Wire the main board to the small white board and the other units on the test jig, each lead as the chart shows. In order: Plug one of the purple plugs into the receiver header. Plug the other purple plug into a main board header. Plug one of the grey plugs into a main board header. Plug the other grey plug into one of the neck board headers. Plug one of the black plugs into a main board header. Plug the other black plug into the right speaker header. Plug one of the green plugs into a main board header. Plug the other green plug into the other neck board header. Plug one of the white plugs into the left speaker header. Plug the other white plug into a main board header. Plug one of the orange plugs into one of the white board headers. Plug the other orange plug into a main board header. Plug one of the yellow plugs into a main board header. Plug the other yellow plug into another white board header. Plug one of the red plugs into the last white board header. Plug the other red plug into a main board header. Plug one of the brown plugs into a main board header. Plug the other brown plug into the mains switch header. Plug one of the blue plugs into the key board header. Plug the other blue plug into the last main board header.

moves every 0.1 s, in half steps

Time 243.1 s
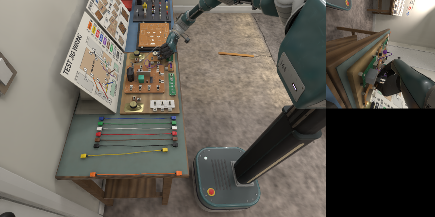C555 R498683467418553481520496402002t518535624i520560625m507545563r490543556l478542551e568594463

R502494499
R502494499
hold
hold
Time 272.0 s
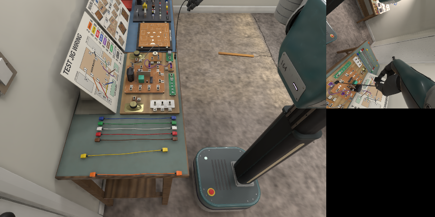C555 R529599443443582498502500400002t517536624i516561625m507545563r490542556l478542551e631565464

R544522556501500509500e549514476
R546524552501500509500
R545532546500500507500
R542540540501502506500
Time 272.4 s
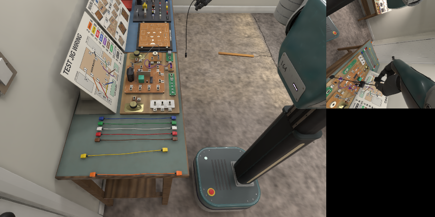C555 R539606454438578498502499400002t517536624i516561625m507545563r490542556l478542551e641568458

R535550533501502506500
R531558526501500506500
R526562522500500504500
R523564519500500504500t501522491i504476489e509528492
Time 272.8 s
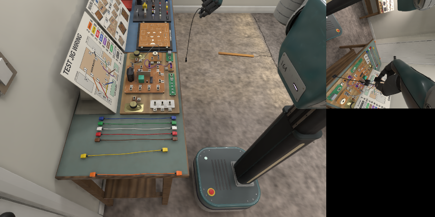C555 R545618460434575498502499400002t517536624i516561625m507545563r490542556l478542551e647571454

R516560512500500504500
R511556507
R506552503501500502500e496520500
R502550499t507522491i500476489
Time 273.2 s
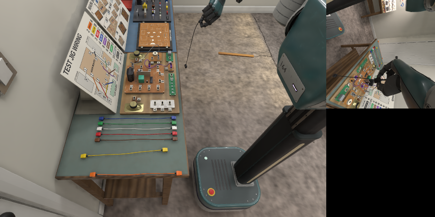C555 R548631462432573498502499400000t511537623i520560625m507545563r490542556l478542551e648576453

R499544498501500502500
R499536498t510522491
R501518497i504478491
hold
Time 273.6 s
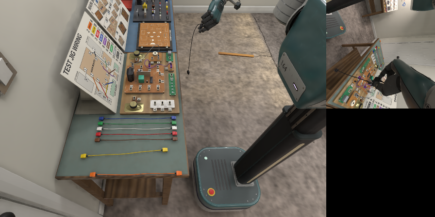C555 R548637462432573499502500400002t519535624i516560625m507545563r490542556l478542551e647578454

Rt501524491
hold
hold
Rt499523491i504476490
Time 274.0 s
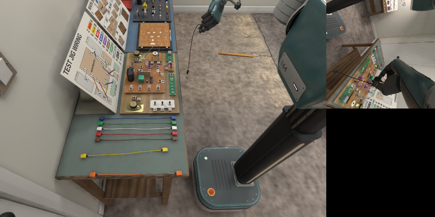C555 R548637462432573499502500400002t519536624i516561625m507545563r490542556l478542551e647578453

R496500498
hold
Rt503523491i499476489
Rt508522491
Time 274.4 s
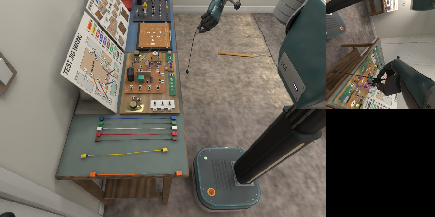C555 R548637462432573499502500400001t511536624i517560625m507545563r490542556l478542551e647578454

Rt511523491
Ri504478491
Rt504525489
R498504497
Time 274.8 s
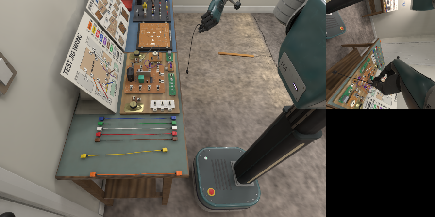C555 R548637462432573499502500400002t520536624i516560625m507545563r490542556l478542551e647578454

R498510497t499524490i504478490
R498510497
Rt498522491i504476489
hold
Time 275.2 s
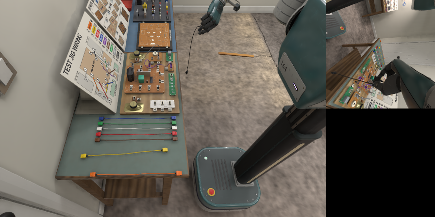C555 R547639462432573499502500400002t519536624i518561625m507545563r490542556l478542551e647578454

R499498498
hold
hold
Rt506522491i500475489
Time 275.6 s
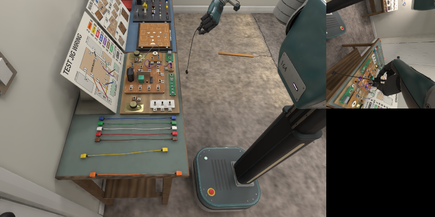C555 R547639462432573499502500400001t513537624i520560625m507545563r490542556l478542551e647578454

hold
Rt508522491i501476489
hold
hold
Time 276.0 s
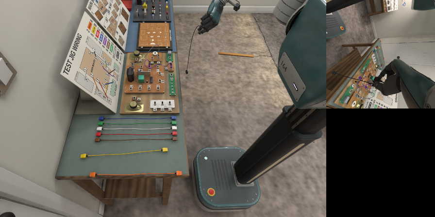C555 R547639462432573499502500400002t520536624i516560625m507545563r490542556l478542551e647578454

Rt501523490i504477490
hold
hold
Ri496475488
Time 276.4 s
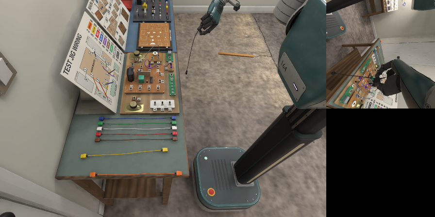C555 R547639462432573499502500400000t512538623i527558625m507545563r490542556l478542551e647578454

Rt508521491i493475487
Rt512521492
Rt512523491i502477490
hold
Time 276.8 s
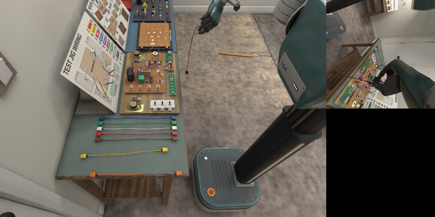C555 R547639462432573499502500400003t521535624i518559625m507545563r490542556l478542551e647578454

Rt502525490i502478490
hold
Rt498524491
hold
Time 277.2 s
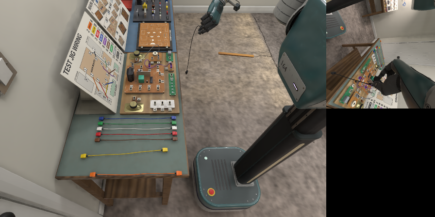C555 R547639462432573499502500400002t522535624i517560625m507545563r490542556l478542551e647578454

Rt497523490
hold
hold
hold
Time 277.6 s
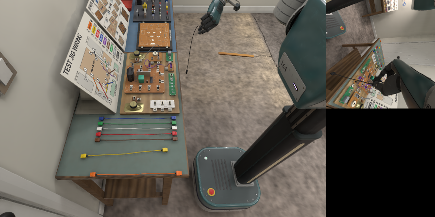C555 R547639462432573499502500400002t520535624i517560625m507545563r490542556l478542551e647578454

hold
hold
hold
hold
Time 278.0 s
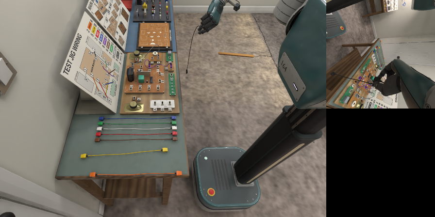C555 R547639462432573499502500400002t519535624i517560625m507545563r490542556l478542551e647578454

hold
Rt499524491
hold
hold
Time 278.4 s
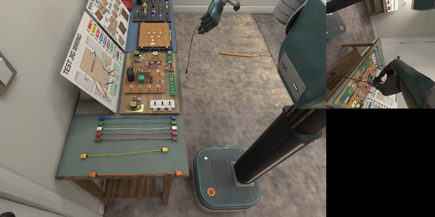C555 R547639462432573499502500400003t517535624i517560625m507545563r490542556l478542551e647578454

hold
hold
hold
hold
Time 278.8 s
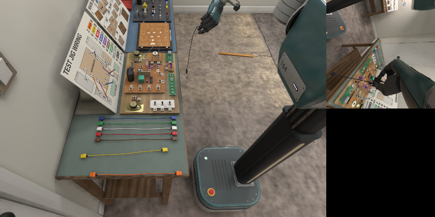C555 R547639462432573499502500400003t516535624i517560625m507545563r490542556l478542551e647578454

hold
R494500497
R488502495
R481504495501500502500
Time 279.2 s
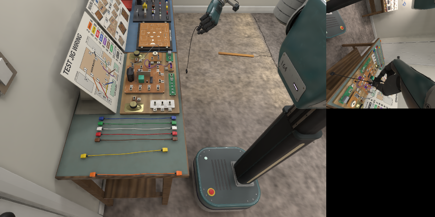C555 R546639462432573499502500400003t516535624i517560625m507545563r490542556l478542551e646578455

R475504496e481514511
R468504497
R464506498
R456508495499500503500
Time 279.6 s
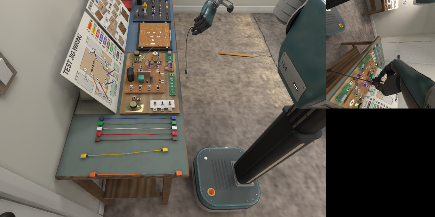C555 R539640462431572499502500400003t516535624i517560625m507545563r490542556l478542551e641580458

R451508491t503525490
R450508490
R450508490e459508521
R449506488
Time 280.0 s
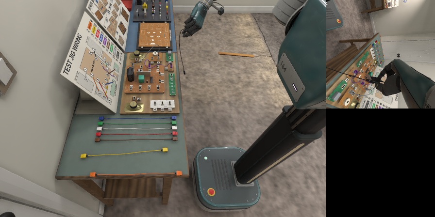C555 R527642460430572498502500400003t516535624i517560625m507545563r490542556l478542551e633581462

R450504485
R451506482
R452510484
R451510487
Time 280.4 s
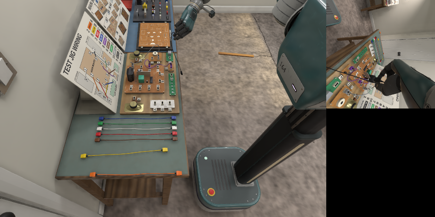C555 R516644457430572498502500400003t516535624i517560625m507545563r490542556l478542551e622580467

R451510487
R453510486
R454510485
R454510485e440478512
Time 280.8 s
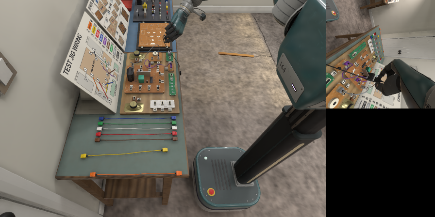C555 R505647454430572498502500400003t516535624i517560625m507545563r490542556l478542551e611578470

R455510482
R457514481
R455512482
R458512483
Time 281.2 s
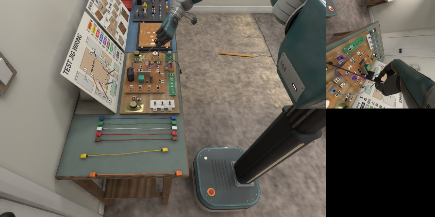C555 R495650451430572498502500400003t516535624i517560625m507545563r490542556l478542551e598574471

R458514483
R458516483
R457516486t504525489
R458518487
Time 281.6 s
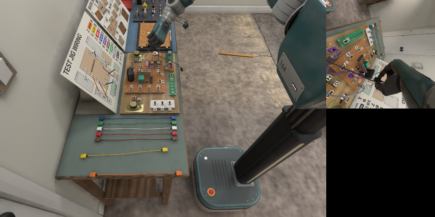C555 R485654448431572498502500400002t517535624i517560625m507545563r490542556l478542551e584571471

R460518486
R465516488
R470516492
R475514493
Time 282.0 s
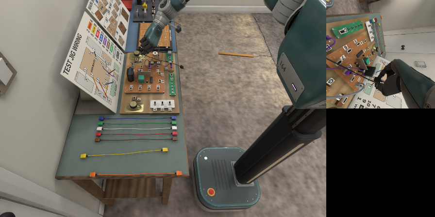C555 R477659447430572498502500400002t517535624i517560625m507545563r490542556l478542551e572571468

R480512493
R486510496e494528494
R491506496
R500502500
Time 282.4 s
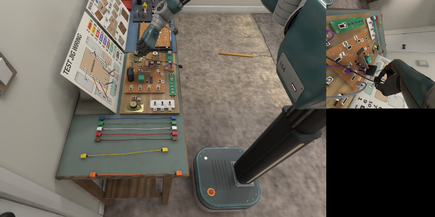C555 R474661446430572498502500400002t517535624i517560625m507545563r490542556l478542551e569575467

R498496497
hold
hold
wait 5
R506496499
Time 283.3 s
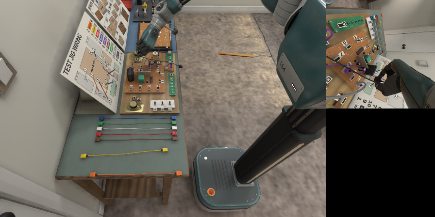C555 R473661446430572498502500400002t517535624i517560625m507545563r490542556l478542551e569575467

hold
hold
hold
hold
R501502497
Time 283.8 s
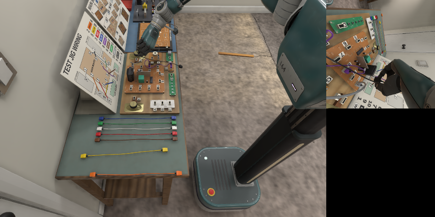C555 R474661446430572498502500400002t517535624i517560625m507545563r490542556l478542551e569575467

R503506498
R503508498501502502500
R503508498
R503510498
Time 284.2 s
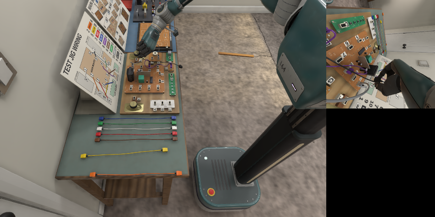C555 R474663446430571499501500400002t517535624i517560625m507545563r490542556l478542551e569576467

R502510496
R503510498500502500500
R503508498t502524490
R503508498
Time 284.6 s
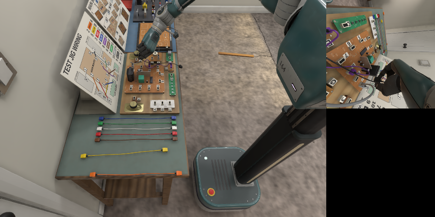C555 R474665446430571500500500400002t517535624i517560625m507545563r490542556l478542551e568577467

R503510498501500502500
R504510500501502502500
R503508498
R505510497
